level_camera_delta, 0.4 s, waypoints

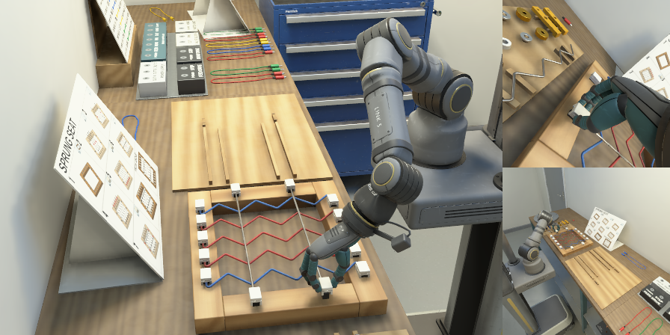R 112 681 761, -2 100 -1, -99 -2 -11, 14, tips 12 26 104, 20 52 105, 6 52 105. Base. Camera 743, -1 51 86, 100 2 0

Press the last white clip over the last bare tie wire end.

R500509499500500500486t502517494i499492497m499491496 B500500500
